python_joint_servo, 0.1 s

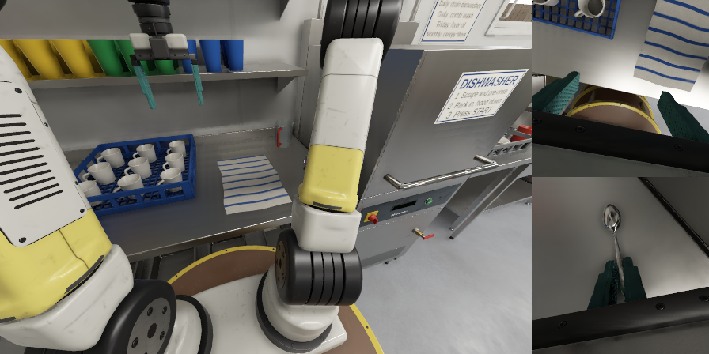R joints 14 23 -22 126 -48 -10 -142, 550 -438 17, 52 -21 -83, -39 -92 0, 11. L joints -21 11 1 76 -9 96 21, 510 53 385, 0 0 -100, 0 -100 0, 110. Camera -53 -26 516, 77 -23 -60, -29 -96 0
right.servo_j([0.248, 0.403, -0.388, 2.208, -0.834, -0.177, -2.473])
right.gripper.move(0.011)
left.servo_j([-0.374, 0.196, 0.012, 1.332, -0.152, 1.673, 0.375])
left.gripper.move(0.110)

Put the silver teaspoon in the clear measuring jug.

right.servo_j([0.246, 0.402, -0.391, 2.210, -0.833, -0.178, -2.474])
right.gripper.move(0.000)
